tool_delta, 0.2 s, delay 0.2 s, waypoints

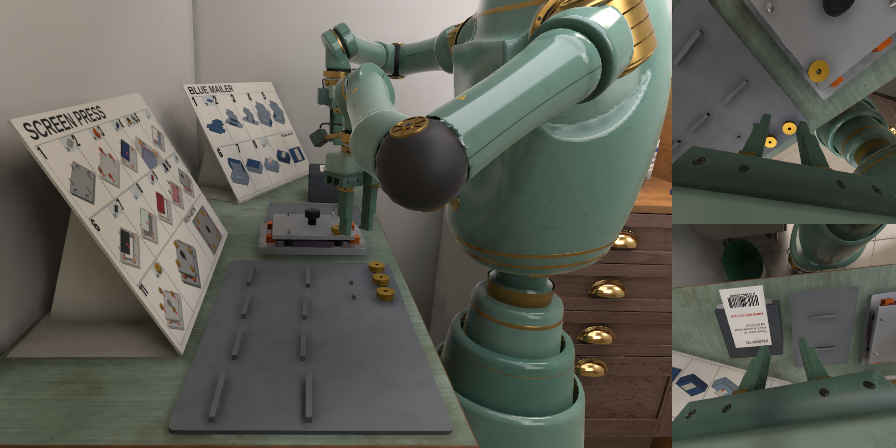R 8 171 1177, 0 100 0, 19 0 -98, 40. L 46 253 777, 0 100 0, 76 0 65, 37. Base. Camera 334, 2 31 95, 100 -5 0

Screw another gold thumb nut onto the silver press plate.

R500500500 L468489501500499449498 B500500500
